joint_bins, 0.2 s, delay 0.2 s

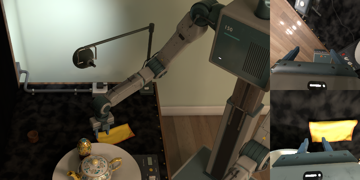R joints 8 24 78 24 -87 -74, 501 -446 63, 0 0 -100, -93 36 0, 47. L joints 43 0 59 0 -102 0, 724 239 236, 0 0 -100, 0 -100 0, 110. Torso joints 937. Camera 1374 432 1543, -57 -45 -69, -66 75 6

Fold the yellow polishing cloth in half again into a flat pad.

135 125 108 126 134 121 102 128 128 128 128 128 128 255 128
